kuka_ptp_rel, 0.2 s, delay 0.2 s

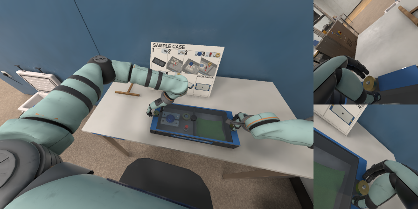R joints 78 80 -97 133 58 -83 133, 420 -282 921, 0 0 -100, 94 -34 0, 43, tips 13 12 104, 18 67 105, 3 68 105. L joints 88 30 -90 91 149 -136 -110, 402 106 922, 0 0 -100, 50 -86 0, 44, tips 13 -11 105, 17 -67 105, 3 -67 105. Torso joints 282. Base. Head 14 49. Camera 113 18 1401, 57 16 -80, 25 -97 -2

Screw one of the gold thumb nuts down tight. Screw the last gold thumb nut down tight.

R: PTP_REL {A1 -0.43, A2 1.38, A3 0.02, A4 0.15, A5 -2.15, A6 3.44, A7 -4.32}
R: GRIP(45.4)
L: PTP_REL {A1 0.12, A2 0.01, A3 -0.23, A4 -0.84, A5 0.98, A6 1.20, A7 1.39}
L: GRIP(44.6)
